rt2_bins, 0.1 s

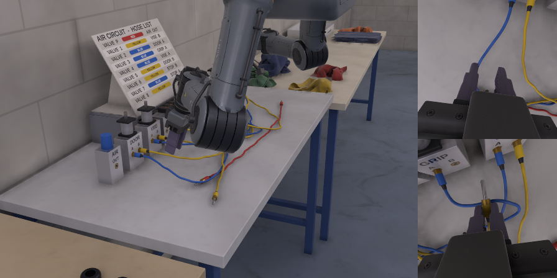R 414 -566 97, 34 -10 -94, -14 -99 6, 13. L 349 71 113, 34 0 -94, 0 -100 0, 30. Base. Camera -253 1106 625, 40 -83 -38, -91 -42 -3

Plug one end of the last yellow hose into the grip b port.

0 132 125 124 128 128 138 255 128 128 128 128 128 128 175 128 128 128
